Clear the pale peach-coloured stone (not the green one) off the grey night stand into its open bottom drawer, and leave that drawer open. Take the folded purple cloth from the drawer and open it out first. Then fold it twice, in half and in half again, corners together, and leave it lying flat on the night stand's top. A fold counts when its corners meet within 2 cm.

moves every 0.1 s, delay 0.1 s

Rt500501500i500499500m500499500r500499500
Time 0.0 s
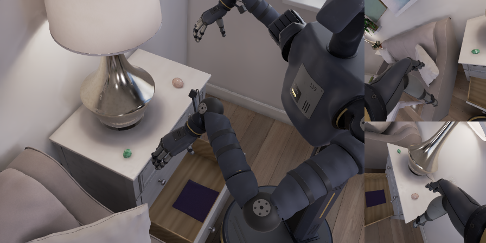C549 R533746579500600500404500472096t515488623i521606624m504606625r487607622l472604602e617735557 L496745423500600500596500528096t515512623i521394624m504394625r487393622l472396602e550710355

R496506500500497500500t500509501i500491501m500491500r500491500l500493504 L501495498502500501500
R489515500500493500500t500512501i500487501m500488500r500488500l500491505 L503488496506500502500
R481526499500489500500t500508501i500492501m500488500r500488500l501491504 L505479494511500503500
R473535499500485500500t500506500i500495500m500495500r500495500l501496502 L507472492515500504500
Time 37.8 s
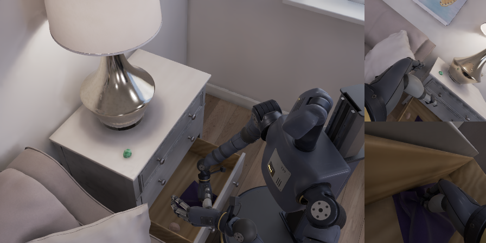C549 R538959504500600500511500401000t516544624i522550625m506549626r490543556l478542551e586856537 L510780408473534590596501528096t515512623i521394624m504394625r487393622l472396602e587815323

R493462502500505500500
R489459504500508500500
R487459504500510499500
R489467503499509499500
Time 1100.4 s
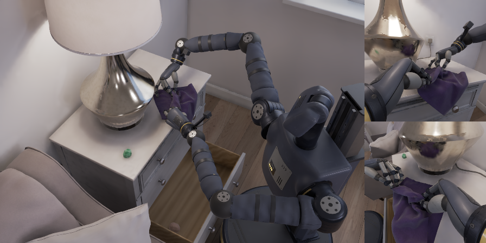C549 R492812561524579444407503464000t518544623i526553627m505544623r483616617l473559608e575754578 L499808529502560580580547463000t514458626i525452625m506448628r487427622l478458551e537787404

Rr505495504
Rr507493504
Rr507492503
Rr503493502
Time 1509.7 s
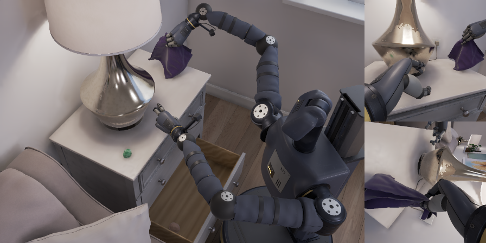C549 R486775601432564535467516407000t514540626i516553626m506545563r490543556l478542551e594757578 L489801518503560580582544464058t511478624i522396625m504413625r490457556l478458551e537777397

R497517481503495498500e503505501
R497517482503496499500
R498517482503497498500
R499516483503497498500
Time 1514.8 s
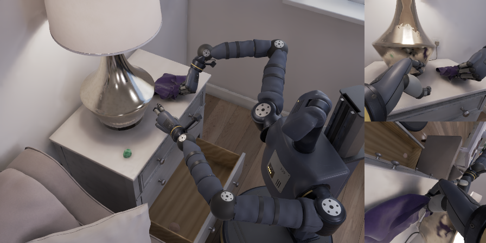C549 R498807559420560505524539411000t514540626i516553626m506545563r490543556l478542551e606763578 L489801518503560580582544464058t511478624i522396625m504413625r490457556l478458551e537777397

R497482510501492505500
R497482510501492504500
R498481511501492504500
R497481512501492505500
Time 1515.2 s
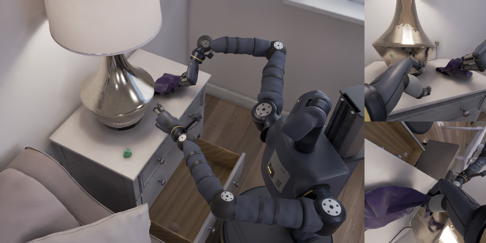C549 R497799563416555496532542415000t514540626i516553626m506545563r490543556l478542551e605766579 L489801518503560580582544464058t511478624i522396625m504413625r490457556l478458551e537777397

R496480513501493504500e490508504
R496480514501494503500
R496481515501494502500
R495481516501495501500
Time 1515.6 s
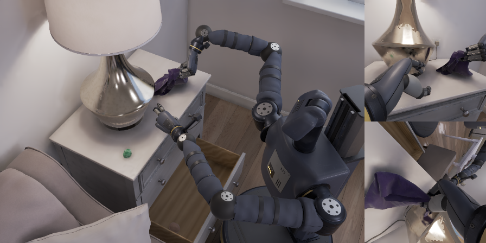C549 R495790569414550487538546420000t514540626i516553626m506545563r490543556l478542551e600769580 L489801518503560580582544464058t511478624i522396625m504413625r490457556l478458551e537777397

R495481516501497500500
R495482517501497500500
R495482517501497499500
R494482517501498499500
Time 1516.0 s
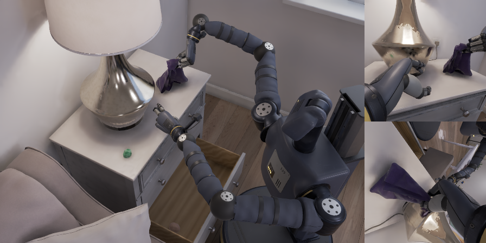C549 R493782576415549482543547423000t514540626i516553626m506545563r490543556l478542551e593769581 L489801518503560580582544464058t511478624i522396625m504413625r490457556l478458551e537777397

R494482517501498500500
R495482516501498500500
R496485514500498499500
R496488511
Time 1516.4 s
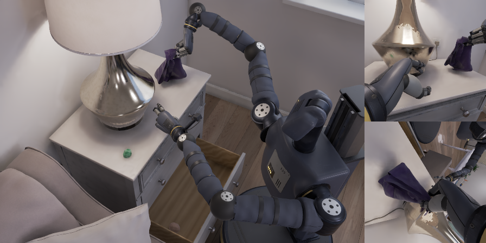C549 R491774584416550479547547425000t514540626i516553626m506545563r490543556l478542551e582768581 L489801518503560580582544464058t511478624i522396625m504413625r490457556l478458551e537777397

R498493506501499500500
hold
hold
R500499500500501500500
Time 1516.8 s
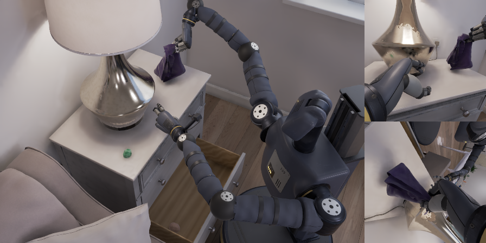C549 R490771587417551477549547426000t514540626i516553626m506545563r490543556l478542551e576768581 L489801518503560580582544464058t511478624i522396625m504413625r490457556l478458551e537777397

hold
hold
hold
hold
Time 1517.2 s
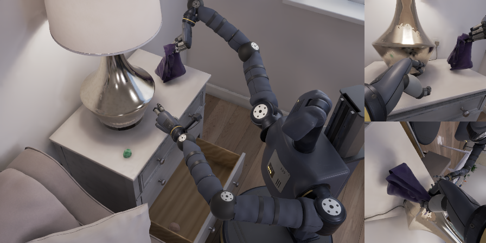C549 R490771587417551478548547426000t514540626i516553626m506545563r490543556l478542551e576768581 L489801518503560580582544464058t511478624i522396625m504413625r490457556l478458551e537777397

R500500500
hold
hold
hold
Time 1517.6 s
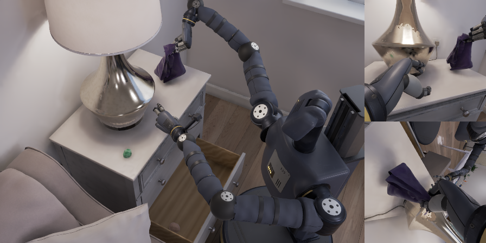C549 R490771587417551478548547426000t514540626i516553626m506545563r490543556l478542551e576768581 L489801518503560580582544464058t511478624i522396625m504413625r490457556l478458551e537777397

hold
hold
hold
hold
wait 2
